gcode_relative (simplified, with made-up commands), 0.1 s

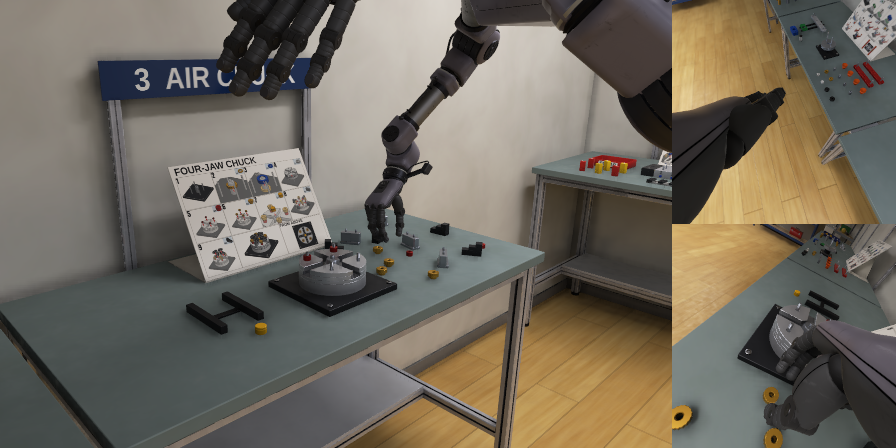R 107 -421 954, -13 17 -98, 88 48 -3, 39, tips 15 19 124, 23 73 125, 5 73 125, -11 40 66, -27 37 60. L 447 331 1402, -6 -50 -87, -78 -52 35, 29, tips 55 -104 74, 30 -143 97, 5 -154 102, -20 -144 98, -44 -120 88. Base. Camera 556 882 1410, -22 -93 -30, -97 23 1

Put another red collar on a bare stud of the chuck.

T1 G91 G1 X-16.0 Y-12.7 Z-6.5 A-0.6 B0.0 C-0.8 S38.9
T2 G91 G1 X0.0 Y0.0 Z0.0 A0.0 B0.0 C0.0 S29.1
